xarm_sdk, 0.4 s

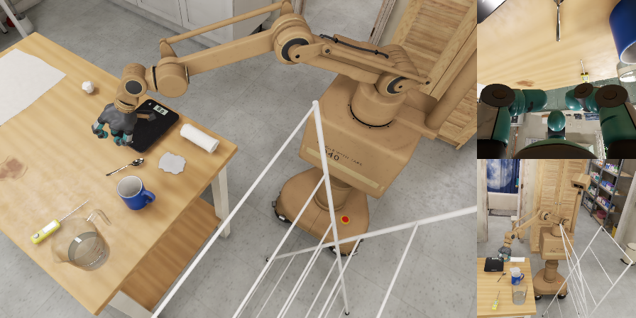R 649 -617 1041, 48 -28 -83, 79 54 28, 25, tips 0 -23 109, 19 11 109, -20 11 110. Camera 936 63 1855, -45 -32 -84, -57 82 0
arm.set_servo_cartesian([649.0, -617.2, 1041.5, 161.4, 29.0, 115.1])
arm.set_gripper_position(158)
arm.move_thumb(0.0, -22.9, 109.1)
arm.move_index(19.5, 11.3, 109.3)
arm.move_middle(-19.8, 11.4, 109.6)

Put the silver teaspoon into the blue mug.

arm.set_servo_cartesian([649.2, -617.0, 1002.7, 161.4, 28.9, 115.2])
arm.set_gripper_position(160)
arm.move_thumb(0.0, -23.0, 109.2)
arm.move_index(20.0, 11.6, 109.6)
arm.move_middle(-20.3, 11.0, 109.7)
